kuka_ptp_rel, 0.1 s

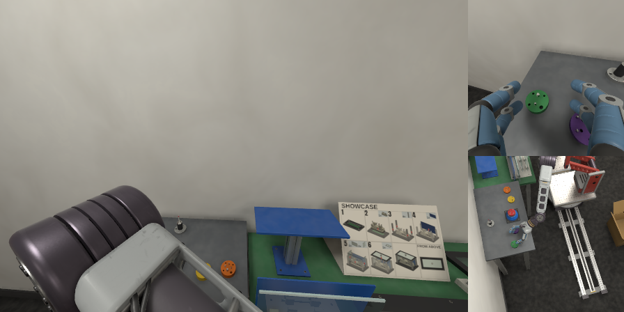R joints -67 61 77 87 -40 37, 694 685 964, 80 26 -55, 30 -95 -1, 79, tips 18 -48 147, 18 47 147, -18 48 147, -18 -48 147. Torso joints 498. Camera 257 196 1511, 94 6 -34, 6 -100 0

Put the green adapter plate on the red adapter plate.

PTP_REL {A1 -0.78, A2 2.37, A3 -4.95, A4 4.21, A5 -3.31, A6 -2.88}
GRIP(79.7)
